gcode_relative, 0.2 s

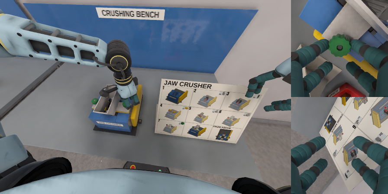R 331 -333 314, 0 -1 -100, 87 49 0, 36, tips 19 -26 131, 19 26 131, -19 26 131, -19 -26 131. L 369 101 183, 0 0 -100, 80 60 0, 26, tips 19 21 131, 19 -21 132, -19 -18 131, -19 18 131. Camera 127 6 549, 60 5 -80, 9 -100 0

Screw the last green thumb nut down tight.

T1 G91 G1 X0.0 Y0.0 Z0.0 A0.0 B0.0 C0.0 S36.8
T2 G91 G1 X0.0 Y0.0 Z0.0 A0.0 B0.0 C-0.7 S7.1
T2 M100 (thumb) 0.0 -20.7 -11.4
T2 M100 (index) 0.0 28.6 -20.8
T2 M100 (middle) 0.0 28.6 -19.9
T2 M100 (ring) 0.0 -29.0 -20.9
